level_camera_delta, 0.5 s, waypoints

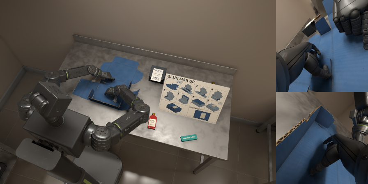R -212 1434 782, -1 100 1, -88 -2 48, 62, tips 13 -13 102, 13 87 104, 5 36 62, -8 34 55, -18 33 50. L -230 1433 916, 13 99 -4, -98 12 -13, 25, tips 16 -13 90, 13 -65 92, 6 -37 62, -8 -34 55, -18 -33 50. Base. Camera 1444, 0 87 50, 100 0 0

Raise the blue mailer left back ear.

R501514498499498498485t494514503i503488503m500500500l500500499 L479458509497500489501t499500500i500500500m500500500r500500500l500500500 B500500500
